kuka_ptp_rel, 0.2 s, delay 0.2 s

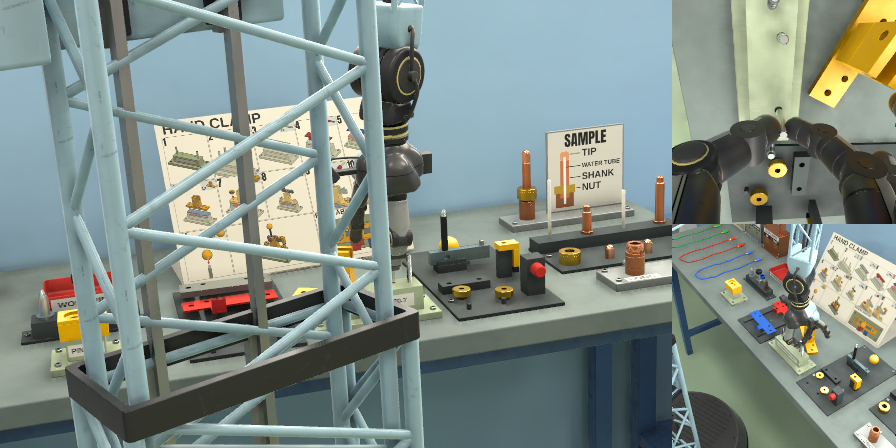R joints 75 67 6 118 6 -8 -55, 255 -460 93, 9 -3 -100, 92 -39 10, 2, tips 0 -15 175, 30 95 176, 0 10 178, -30 95 176. Torso joints 898. Camera -952 478 585, 79 -55 -28, -59 -81 -7

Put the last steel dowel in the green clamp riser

PTP_REL {A1 0.03, A2 0.39, A3 0.00, A4 -0.21, A5 -0.08, A6 -0.18, A7 0.02}
GRIP(0.0)
